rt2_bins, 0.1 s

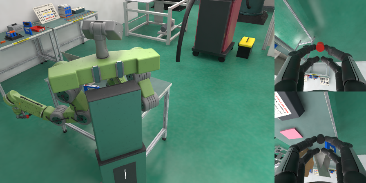R 522 -128 203, 48 0 -88, -23 96 -13, 17, tips 18 -15 147, 18 18 146, -18 9 144, -18 -9 144. L 418 524 219, 48 0 -88, -21 97 -12, 17, tips 18 16 146, 18 -17 146, -18 -9 144, -18 9 144. Base. Camera -921 170 1182, 77 -27 -58, -36 -93 -3

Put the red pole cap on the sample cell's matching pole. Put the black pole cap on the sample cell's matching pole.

0 128 128 128 128 128 128 251 128 128 128 128 128 128 128 128 128 128 128 128 128 128 128 128 128 128 251 128 128 128 128 128 128 128 128 128 128 128 128 148 137 125
